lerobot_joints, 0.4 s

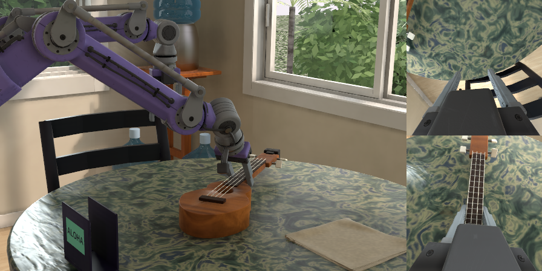R joints 14 47 116 32 59 -56, 689 -253 47, 50 31 -81, 52 -85 0, 36. L joints -11 52 79 -2 82 -95, 648 46 166, 0 0 -100, -96 28 0, 66. Torso joints 280. Camera -266 -1413 534, 57 79 -24, 81 -58 1
{"right_j1.pos": 13.7, "right_j2.pos": 46.9, "right_j3.pos": 116.2, "right_j4.pos": 31.6, "right_j5.pos": 58.5, "right_j6.pos": -55.8, "right_grip.pos": 45, "left_j1.pos": -11.1, "left_j2.pos": 52.1, "left_j3.pos": 79.4, "left_j4.pos": -1.8, "left_j5.pos": 81.8, "left_j6.pos": -95.0, "left_grip.pos": 82, "t1.pos": 280.0}

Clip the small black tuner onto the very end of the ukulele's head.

{"right_j1.pos": 11.1, "right_j2.pos": 54.4, "right_j3.pos": 107.7, "right_j4.pos": 21.6, "right_j5.pos": 50.6, "right_j6.pos": -34.9, "right_grip.pos": 0, "left_j1.pos": -11.1, "left_j2.pos": 52.1, "left_j3.pos": 79.4, "left_j4.pos": -1.8, "left_j5.pos": 81.8, "left_j6.pos": -95.0, "left_grip.pos": 82, "t1.pos": 280.0}
